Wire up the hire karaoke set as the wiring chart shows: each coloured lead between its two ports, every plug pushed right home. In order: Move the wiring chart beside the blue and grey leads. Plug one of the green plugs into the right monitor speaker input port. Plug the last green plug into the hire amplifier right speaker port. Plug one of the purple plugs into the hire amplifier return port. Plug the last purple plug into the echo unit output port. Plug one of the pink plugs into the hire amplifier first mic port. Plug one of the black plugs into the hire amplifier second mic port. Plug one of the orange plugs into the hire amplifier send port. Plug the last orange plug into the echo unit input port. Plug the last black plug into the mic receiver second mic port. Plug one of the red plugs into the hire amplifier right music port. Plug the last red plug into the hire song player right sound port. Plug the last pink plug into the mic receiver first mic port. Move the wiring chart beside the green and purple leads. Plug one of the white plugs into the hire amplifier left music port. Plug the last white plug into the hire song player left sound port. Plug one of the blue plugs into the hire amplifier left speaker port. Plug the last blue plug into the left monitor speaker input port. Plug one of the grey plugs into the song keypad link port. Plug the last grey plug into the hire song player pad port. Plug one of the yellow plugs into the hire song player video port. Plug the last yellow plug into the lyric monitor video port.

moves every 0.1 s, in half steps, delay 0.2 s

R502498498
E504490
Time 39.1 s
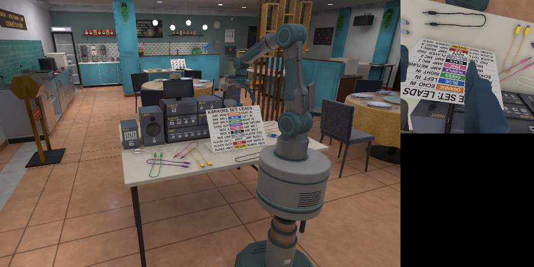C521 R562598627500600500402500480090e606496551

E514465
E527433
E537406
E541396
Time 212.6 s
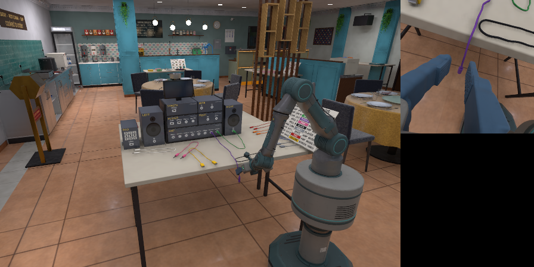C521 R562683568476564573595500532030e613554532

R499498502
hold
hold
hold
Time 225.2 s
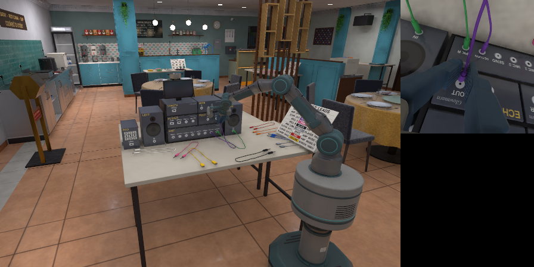C521 R534644682484579559403500474010e618559594

hold
R504496499
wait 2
R503496497
hold
R500496500
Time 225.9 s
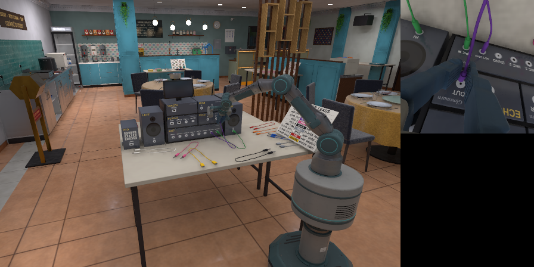C521 R534644682484579559403500474010e618559594

R499496504504498501500
R498496506506496502500
R500496506508496502500
R500496506506496502500
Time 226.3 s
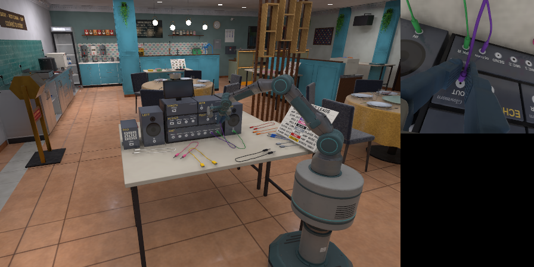C521 R534644683484579559404500474010e618559594

R500496506
R498494508
R498494508
R498496506
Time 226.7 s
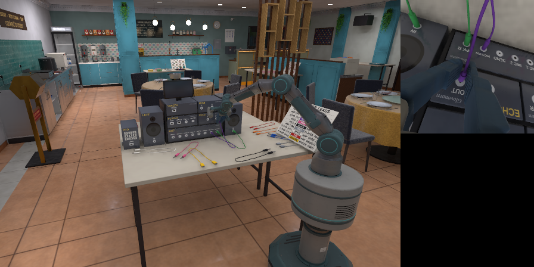C521 R533644684482576562404500471010e618559594

R501496504
R501496504
hold
hold
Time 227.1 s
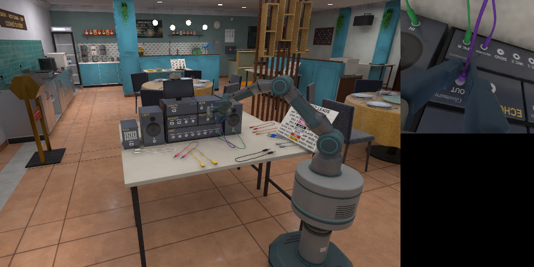C521 R533644686482577562404500471010e617560595

R501496502
R500498506
R500498508
R500498506
R500498506
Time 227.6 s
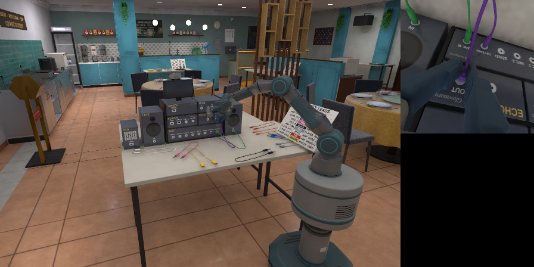C521 R532644686482577562404500471010e617560595

R499496510
R499496510
R498496512
R498496512
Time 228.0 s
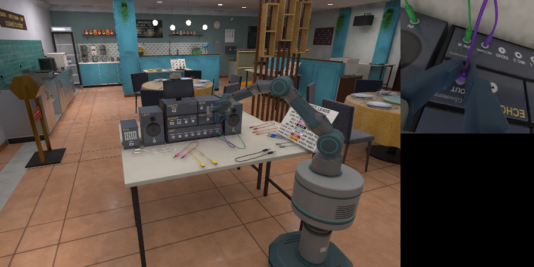C521 R532644687482577562404500471010e617561596

R499496510
R499496510
hold
hold
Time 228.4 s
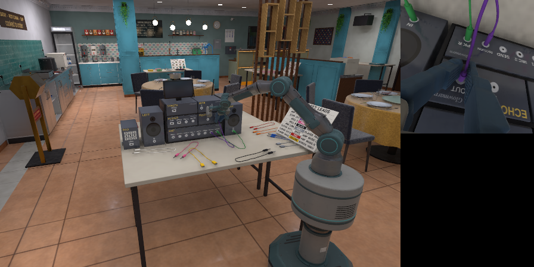C521 R532644688482577561404500471010e616562597

R502496507
R503496503
R504496501
R504496499
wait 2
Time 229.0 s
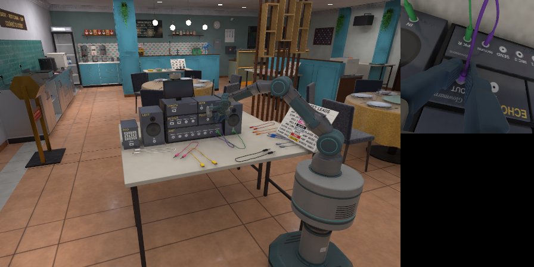C521 R532644688481577562404500471010e617561596

R504496499500502500515
R504496499500502500508
hold
hold
